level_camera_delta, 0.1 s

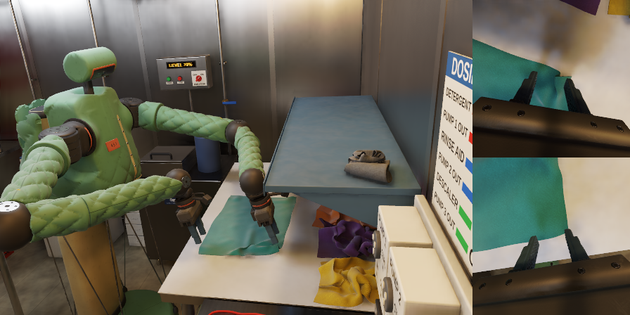R -177 695 1148, 25 97 -5, -19 0 -98, 47. L 78 702 1130, 30 95 -5, -16 0 -99, 49. Base. Camera 1646, -3 34 94, 100 8 0

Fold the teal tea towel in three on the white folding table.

R505517495500501501494 L503512491500502501493 B500500500
